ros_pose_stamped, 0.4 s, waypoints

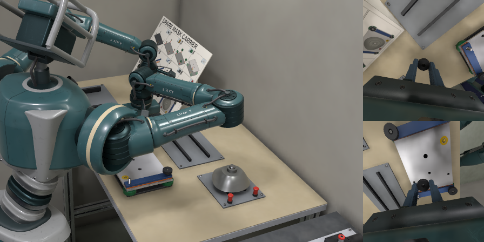R 321 -101 105, 0 0 -100, -84 54 0, 29. L 508 13 101, 0 0 -100, -99 -13 0, 28. Base. Camera -819 -943 1002, 74 45 -50, 55 -83 6
right_pose: {position: {x: 0.3213, y: -0.1009, z: 0.1046}, orientation: {x: -0.481, y: 0.877, z: 0.001, w: 0.003}}
right_gripper: {position: 0.0288}
left_pose: {position: {x: 0.5081, y: 0.0132, z: 0.1014}, orientation: {x: 0.753, y: -0.658, z: 0.002, w: 0.000}}
left_gripper: {position: 0.0281}
base: {forward: 0.0000, left: 0.0000, turn_left: 0.000}

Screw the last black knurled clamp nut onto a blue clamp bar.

right_pose: {position: {x: 0.3217, y: -0.1011, z: 0.1044}, orientation: {x: -0.480, y: 0.877, z: 0.001, w: 0.003}}
right_gripper: {position: 0.0000}
left_pose: {position: {x: 0.5081, y: 0.0133, z: 0.1016}, orientation: {x: 0.753, y: -0.658, z: 0.002, w: 0.000}}
left_gripper: {position: 0.0005}
base: {forward: -0.0173, left: -0.0034, turn_left: -0.020}
